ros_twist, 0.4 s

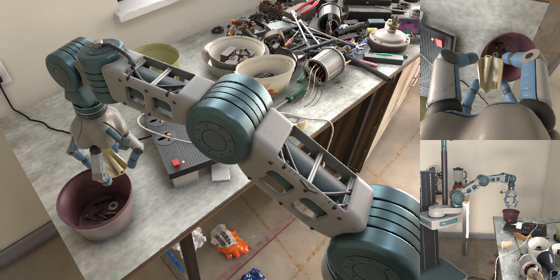R 373 624 181, 3 6 -100, -11 99 6, 70, tips 0 -45 157, 46 0 157, 0 44 157, -44 0 157. Camera -88 326 721, 70 10 -70, 9 -99 -6

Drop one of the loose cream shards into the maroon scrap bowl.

twist: {linear: {x: -0.067, y: 0.111, z: -0.061}, angular: {x: 0.11, y: -0.04, z: 0.02}}
gripper: {position: 0.068}
thumb: {thumb_x: 0.000, thumb_y: 0.000, thumb_z: 0.000}
index: {index_x: 0.000, index_y: 0.000, index_z: 0.000}
middle: {middle_x: 0.000, middle_y: 0.000, middle_z: 0.000}
ring: {ring_x: 0.000, ring_y: 0.000, ring_z: 0.000}
